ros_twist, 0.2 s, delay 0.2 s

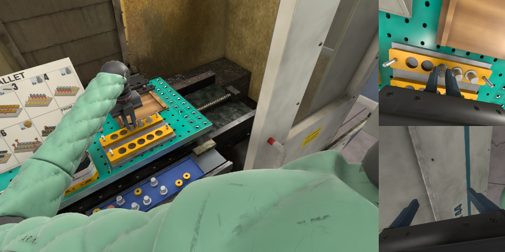R 239 -275 724, 81 8 -58, -57 -10 -81, 110. L 779 289 1004, 0 0 -100, 8 -100 0, 16. Base. Camera 135 370 1568, 64 -32 -70, -49 -87 -4

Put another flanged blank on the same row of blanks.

right_twist: {linear: {x: 0.000, y: 0.000, z: 0.000}, angular: {x: 0.00, y: 0.00, z: 0.00}}
right_gripper: {position: 0.110}
left_twist: {linear: {x: 0.000, y: 0.000, z: 0.005}, angular: {x: 0.00, y: 0.00, z: 0.00}}
left_gripper: {position: 0.031}
cmd_vel: {linear: {x: 0.000, y: 0.000}, angular: {z: 0.00}}
